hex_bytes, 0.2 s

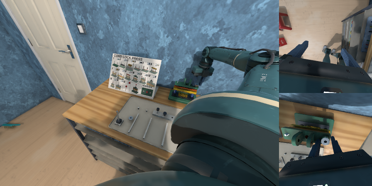R 394 381 589, 0 100 1, 100 0 0, 35. L -448 280 -38, -14 98 11, 62 0 79, 110. Base. Head -42 38. Camera 1356, 0 62 79, 100 0 0

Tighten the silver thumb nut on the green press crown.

80080080080B7FF31AAD7800800800800800800011800800800800800
